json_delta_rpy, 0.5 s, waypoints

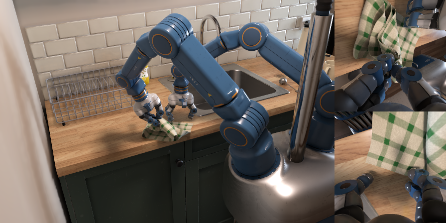R 459 185 944, 1 3 -100, 32 95 3, 62, tips 0 -43 116, 15 42 117, -15 42 117. L 391 325 998, -5 -42 -91, -11 -90 42, 0, tips 0 6 115, 21 -2 116, -20 -5 118. Camera -603 672 1604, 81 -33 -48, -39 -92 -5

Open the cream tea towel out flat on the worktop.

{"right": {"position": {"x": -1.9, "y": 0.8, "z": -10.0}, "rotation": {"roll": 0.0, "pitch": 0.2, "yaw": 0.0}, "thumb": {"thumb_x": 0.0, "thumb_y": 0.2, "thumb_z": 0.0}, "index": {"index_x": 0.1, "index_y": 0.3, "index_z": -0.4}, "middle": {"middle_x": -0.1, "middle_y": 0.1, "middle_z": -0.1}}, "left": {"position": {"x": 0.3, "y": -1.0, "z": 0.3}, "rotation": {"roll": 0.0, "pitch": 0.1, "yaw": 0.0}, "thumb": {"thumb_x": 0.0, "thumb_y": -14.4, "thumb_z": -10.7}, "index": {"index_x": -5.8, "index_y": 10.8, "index_z": -7.7}, "middle": {"middle_x": 4.1, "middle_y": 14.1, "middle_z": -9.0}}}
